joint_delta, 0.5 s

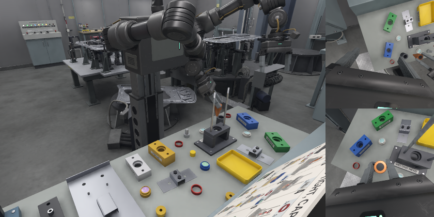R joints 104 -5 -117 123 -63 -40 5, 456 24 134, 53 31 -79, 51 -86 0, 35. L joints 128 35 -126 104 -57 17 -51, 573 243 281, 22 -13 -97, -50 -87 0, 110. Torso joints 813. Base. Camera 953 -681 528, -71 54 -45, 61 79 -2

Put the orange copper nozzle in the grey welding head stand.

R508493496507484502541490 L500501500501500500500500
